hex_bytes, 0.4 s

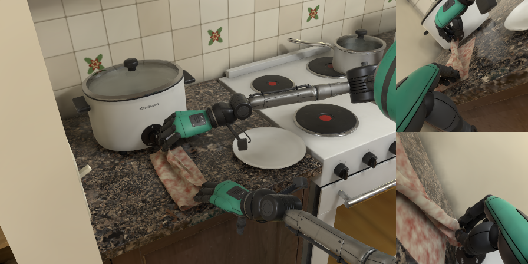R -119 617 888, -66 71 23, -69 -46 -55, 0, tips 16 45 122, 20 57 126, 4 54 124, -13 51 122, -28 52 110. L 19 679 699, -26 92 30, 61 40 -68, 96, tips 15 12 123, 21 -106 124, 4 -107 125, -13 -107 122, -28 -104 102. Camera 669, -3 54 84, 100 6 0

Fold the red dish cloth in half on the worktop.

7E289A78488B8B180EFFF800800800800800800800800800800800800800800800801800800800800800000800800800800800800800800800800800800800800800
